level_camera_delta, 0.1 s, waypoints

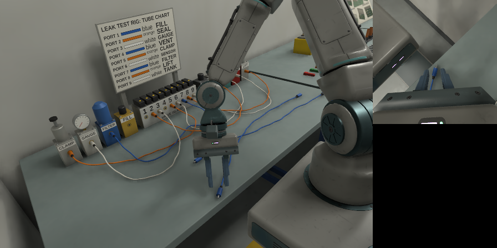R 28 461 451, 0 90 -43, -100 0 0, 29. Base. Camera 1353, -6 52 85, 99 12 0

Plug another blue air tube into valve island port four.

R501522501500500500500 B500500500
